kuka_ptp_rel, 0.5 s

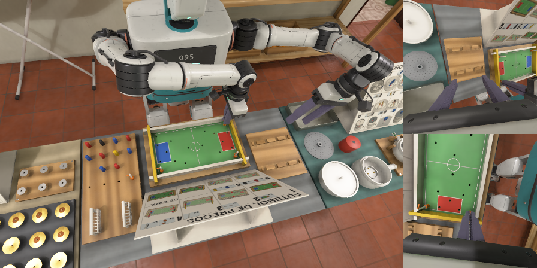R joints 118 -13 -100 92 -62 75 8, 291 138 45, 0 0 -100, -100 0 0, 3. L joints 99 78 -74 100 115 -105 30, 390 363 139, 0 -34 -94, 0 -94 34, 76. Torso joints 254. Base. Camera 672 -116 747, -43 18 -89, 23 97 8

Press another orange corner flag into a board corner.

R: PTP_REL {A1 -0.02, A2 0.14, A3 0.20, A4 0.10, A5 0.11, A6 -0.01, A7 0.04}
R: GRIP(18.4)
L: PTP_REL {A1 0.03, A2 0.02, A3 0.01, A4 0.06, A5 0.01, A6 -0.01, A7 0.04}
